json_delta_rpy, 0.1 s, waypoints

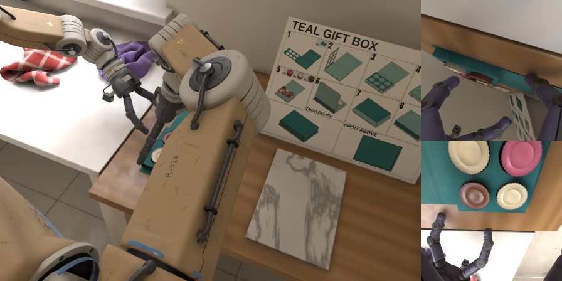R 453 7 72, -4 25 -97, -99 -16 0, 126, tips 0 -101 127, 0 100 130. L 502 68 34, -10 -81 -57, 92 15 -37, 93, tips 0 55 145, 0 -55 147. Base. Camera 17 -355 710, 58 30 -76, 53 -85 6

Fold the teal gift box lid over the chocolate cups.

{"right": {"position": {"x": -0.7, "y": -0.6, "z": -13.9}, "rotation": {"roll": 0.1, "pitch": -0.1, "yaw": -0.3}, "thumb": {"thumb_x": 0.0, "thumb_y": 8.3, "thumb_z": 6.8}, "index": {"index_x": 0.0, "index_y": -9.5, "index_z": 6.3}}, "left": {"position": {"x": 0.6, "y": 0.8, "z": -0.3}, "rotation": {"roll": -0.2, "pitch": 0.3, "yaw": 0.3}, "grip": 0.75, "thumb": {"thumb_x": 0.0, "thumb_y": 0.9, "thumb_z": -0.2}, "index": {"index_x": 0.0, "index_y": -0.4, "index_z": 0.0}}}
